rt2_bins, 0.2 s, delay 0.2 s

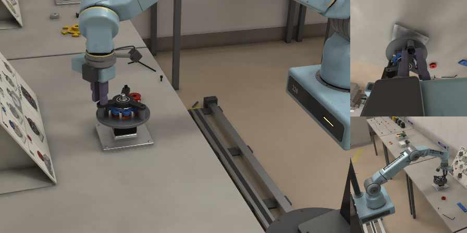R 729 40 116, 0 0 -100, 56 -83 0, 14. Base. Camera 921 1213 743, -26 -83 -49, -96 29 2

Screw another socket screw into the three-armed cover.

0 129 128 128 128 128 128 254 128 128 128
